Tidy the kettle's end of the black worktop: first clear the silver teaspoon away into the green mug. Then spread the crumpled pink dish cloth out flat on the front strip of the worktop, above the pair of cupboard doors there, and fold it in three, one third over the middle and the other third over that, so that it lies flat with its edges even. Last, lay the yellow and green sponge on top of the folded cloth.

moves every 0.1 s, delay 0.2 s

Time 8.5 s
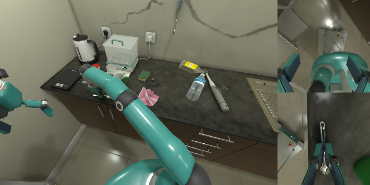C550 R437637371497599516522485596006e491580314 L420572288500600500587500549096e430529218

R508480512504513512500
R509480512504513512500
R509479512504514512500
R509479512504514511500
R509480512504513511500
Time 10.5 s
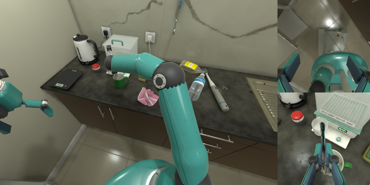C550 R460604402482559578597497524006e521549309 L420572287500600500587500549096e430529218

R509491511508510503500
R506494506505506502500
R503496502503503501500
hold
hold
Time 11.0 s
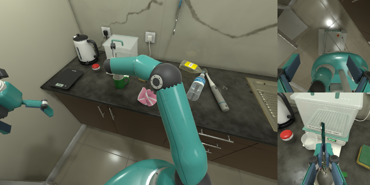C550 R465601407493548587600500508006e520551310 L420572287500600500587500549096e430529218

R501506499
R501515497
R502525495
R502531493499501500500
R502530493
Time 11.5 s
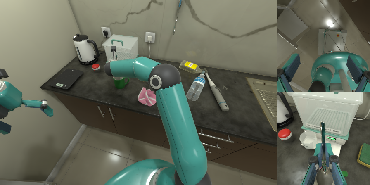C550 R465609406493549587600500508006e520552312 L420572287500600500587500549096e430529218

R501525494
R501521494
R501517495
R501513496
R500508497
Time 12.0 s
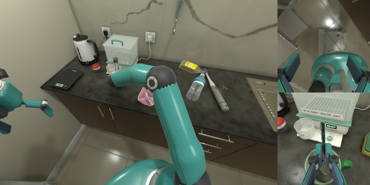C550 R466622403494549587600500507006e518556314 L420572287500600500587500549096e430529218

R500503498
hold
hold
R501499499500500500505
hold
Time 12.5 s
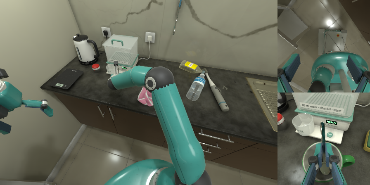C550 R466624402494549587600500507006e517557315 L420572287500600500587500549096e430529218

R500498500500500500508
hold
hold
hold
hold
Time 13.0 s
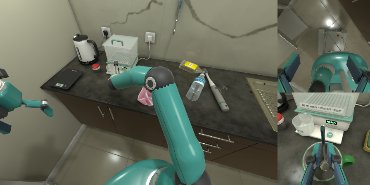C550 R466624402494549587600500507014e517557315 L420572287500600500587500549096e430529218

R501498499
R501496498
R501489494
R501482490
R501477487
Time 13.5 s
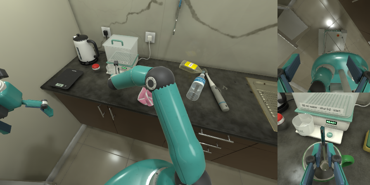C550 R466621401494549587600500507014e518555314 L420572287500600500587500549096e430529218

R503476485
R510482484496499500500
R519490485492499499497
R529500486488499498500
R535508486484498497496
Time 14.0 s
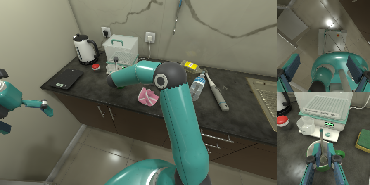C550 R472613393493556583600500508012e525546307 L420572287500600500587500549096e430529218

R538510486482498497500
R538510485482498498500
R538510485483498498500
R539510485483498497500
R538511485482498497500
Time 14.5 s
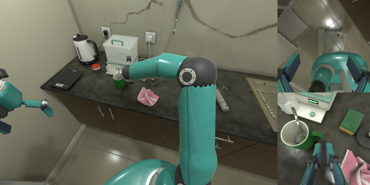C550 R491619385493577563599499512010e539540303 L420572287500600500587500549096e430529218

R538511485482498497497
R538510485482498497500
R538509485483498497500
R538509485483498497500
R538510485482498497495
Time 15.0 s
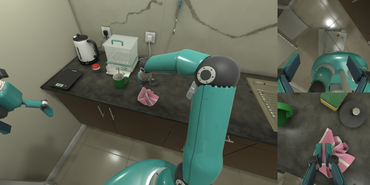C550 R514625376496595531599499517004e549540302 L420572287500600500587500549096e430529218

R538509485482498497500
R536509485484498497500
R528507488487498498500
R519504492491499498500
R510502496
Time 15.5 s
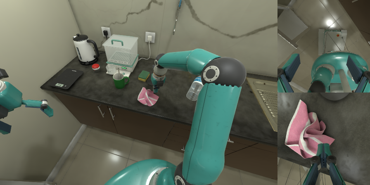C550 R532630369499600502598501521000e555543305 L420572287500600500587500549096e430529218

R503499499499500500500
hold
hold
R500509502500500499500
R499520503
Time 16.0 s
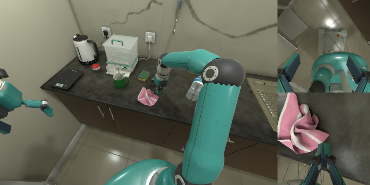C550 R533631368499600500598501521000e556543306 L420572288500600500587500549096e430529218

R499527502
R500528502500501499500
R500521500
R500512498
R504504494500504500500
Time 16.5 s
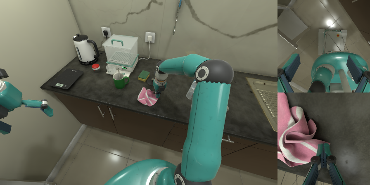C550 R533644369501600500598499520000e554549312 L420572287500600500587500549096e430529218

R508502488500509500500
R511502483500513500500
R513502479500516500500
R512502477499518500500
R509502476499518500500
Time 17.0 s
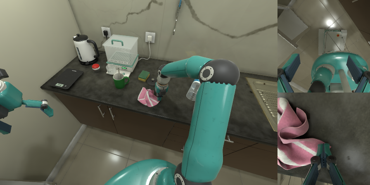C549 R537645363500600501600500502000e558545308 L420572288500600500587500549096e430529218

R505502477499518500500
R502502477499518500500
R500502477499518500500
R498502477499518499500
R495502478500518499500
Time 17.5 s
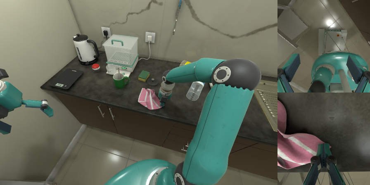C549 R539645351500600500595500468000e561540300 L420572288500600500587500549096e430529218

R493502479500517500500
R493502482499514500500
R495502487499511500500
R498502492499506500500
hold
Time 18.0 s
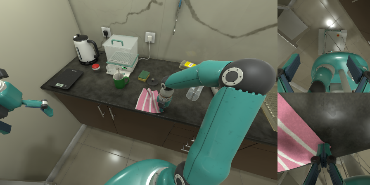C549 R536645342501600501582500442000e561537295 L420572288500600500587500549096e430529218

hold
hold
R500494498
R499486500
R494480511500497500500
R488478523500494501500
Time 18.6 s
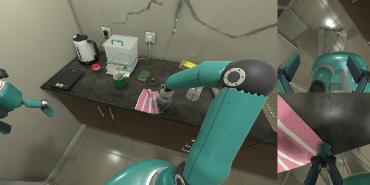C550 R536642341501600500581499441000e561536293 L420572287500600500587500549096e430529218

R483482534499491501500
R479486541499489500500
R477489544500489500500
R477491544500489501500
R476496544500488501500
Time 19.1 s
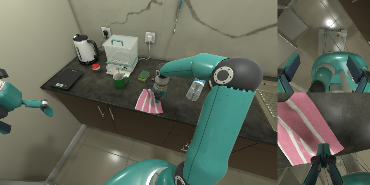C550 R527634358500600499589499454000e554541304 L420572287500600500587500549096e430529218

R476502544501488500500
R477506542501489500500
R479508537501490500500
R486517524501493500500
R494524511
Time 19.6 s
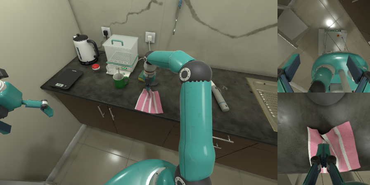C550 R513635384500600498597500476000e541558321 L420572287500600500587500549096e430529218

R500523503
R500517500
R498509501
R494503502501502500500
R487504505500506500500
